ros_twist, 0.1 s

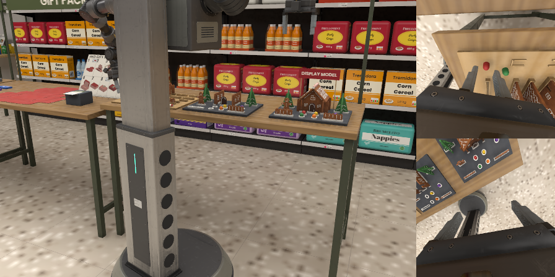R 422 -341 1248, 0 0 -100, 0 -100 0, 110. L 273 659 911, 0 -26 -97, 100 0 0, 34. Base. Camera -990 -1055 1285, 73 61 -31, 64 -76 0

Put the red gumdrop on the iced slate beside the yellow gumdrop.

right_twist: {linear: {x: 0.000, y: 0.000, z: 0.000}, angular: {x: 0.00, y: 0.00, z: 0.00}}
right_gripper: {position: 0.110}
left_twist: {linear: {x: 0.004, y: -0.014, z: -0.050}, angular: {x: 0.00, y: 0.00, z: 0.00}}
left_gripper: {position: 0.034}
cmd_vel: {linear: {x: 0.000, y: 0.000}, angular: {z: 0.00}}
